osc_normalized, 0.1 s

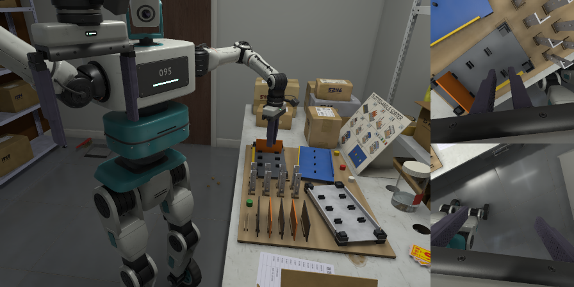R 371 -347 488, 0 0 -100, 0 -100 0, 128. L 301 422 152, 0 0 -100, 9 -100 0, 24. Base. Camera 833 -583 684, -58 69 -44, 77 64 1

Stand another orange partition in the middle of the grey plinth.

[0.000, 0.000, 0.000, 0.000, 0.000, 0.000, -1.00, 0.096, -0.158, -0.013, 0.002, -0.002, -0.146, 0.63, 0.000, 0.000, 0.000]
